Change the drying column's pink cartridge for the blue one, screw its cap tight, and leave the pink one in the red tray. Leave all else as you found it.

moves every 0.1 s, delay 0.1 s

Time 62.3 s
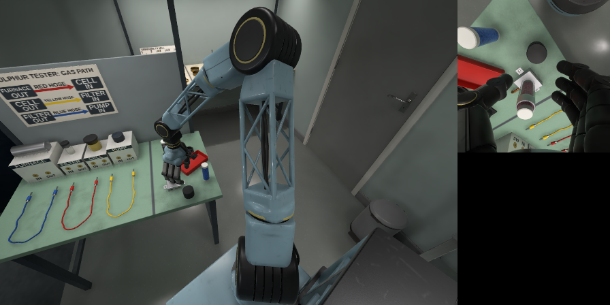C544 R440671399500600500463500407073t500452676i530546678m500548678r470546678e518529357

R463496523500498500500
R470499519
R480500514500500500500
R490500507
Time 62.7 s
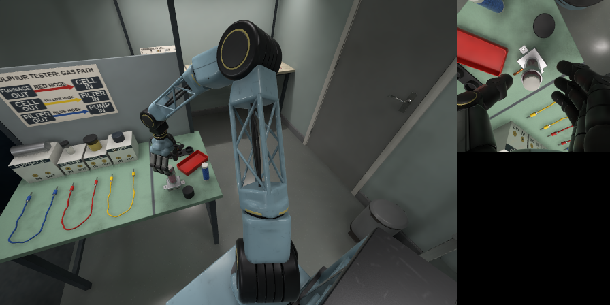C544 R426669407500600500465500406071t500452676i530546678m500546678r470546678e511535364

hold
R500499500
hold
R500501500t500502500i500498500m500498500r500499500
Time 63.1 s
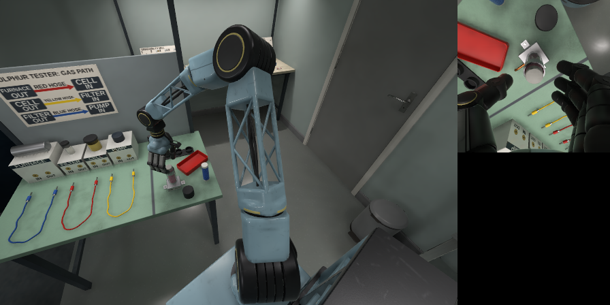C544 R424669409500600500465500406071t500452676i530546678m500546678r470546678e510536365

R500509500t500505500i500495500m500495500r500495500
R501517500t500509500i500492500m500492500r500492500
R501518501t500511500i500490500m500490500r500489500
R500512501t500512500i500489500m500489500r500489500
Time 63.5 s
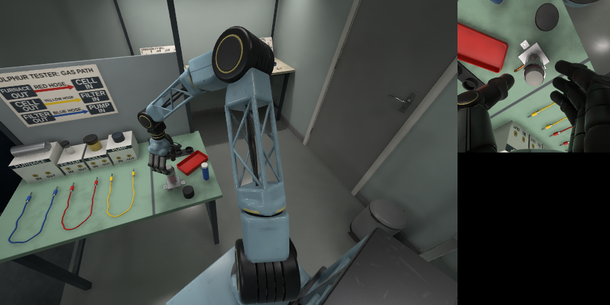C544 R424673409500600500465500406060t500457676i530540678m500541678r470540678e509538367

R500505500t500512500i500488500m500488500r500489500
Rt500512500i500489500m500488500r500489500
Rt500511500i500489500m500489500r500489500
Rt500501499i500501500m500499499r500501500
